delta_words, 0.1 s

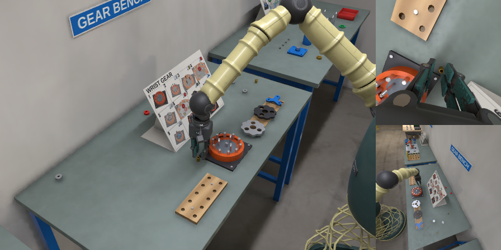R 43 954 1032, 0 100 -1, -94 0 35, 25. Base. Camera 1019, 0 62 78, 100 1 0

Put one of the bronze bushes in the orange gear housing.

R left 5 down 1 away 8 cw 8 open 1 B500500500
